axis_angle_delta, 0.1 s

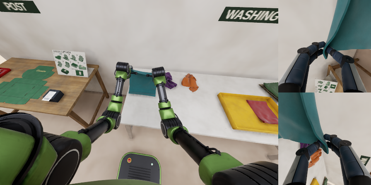R 787 -56 291, 92 -6 -39, 39 -3 92, 0, tips 0 -8 146, 12 6 148, -12 8 148. L 796 187 299, 92 -3 -40, -40 1 -92, 0, tips 0 10 146, 12 -6 148, -12 -8 148. Base. Head 8 52. Camera 110 11 861, 61 9 -79, 14 -99 0

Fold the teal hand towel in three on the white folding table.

right position: -0.7 0.1 0.8; rotation: -0.21 -0.74 -0.64 0.1; thumb: 0.0 1.6 -0.8; index: 0.0 -1.4 -0.6; middle: 0.0 -1.2 -0.6
left position: -0.8 0.1 0.7; rotation: 0.35 -0.94 -0.03 0.3; thumb: 0.0 -1.7 -0.8; index: 0.0 1.4 -0.7; middle: 0.0 1.5 -0.7
base: 0.0 0.0 0.0
